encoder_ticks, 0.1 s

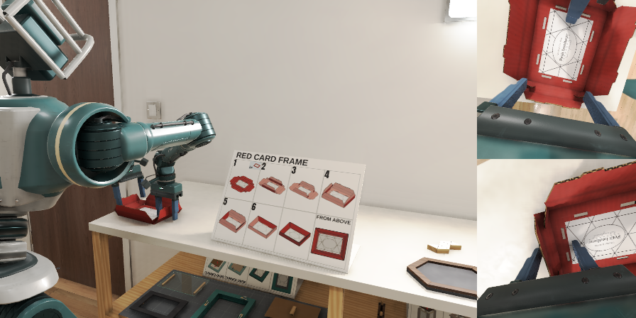R joints 92 8 -119 76 -81 64 -115, 488 -20 814, 0 -1 -100, -2 100 -1, 60. L joints 83 40 -99 93 -89 69 -37, 485 153 848, 0 -18 -98, -100 -1 0, 110. Torso joints 377. Base. Camera -461 -854 1287, 85 48 -21, 50 -87 1
3097,2140,699,2917,1131,2772,735,60,2996,2508,924,3109,1031,2830,1623,110,377,0,0,2048

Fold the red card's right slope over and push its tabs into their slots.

3091,2133,694,2908,1128,2773,736,60,3003,2497,914,3105,1018,2848,1635,110,376,0,0,2048
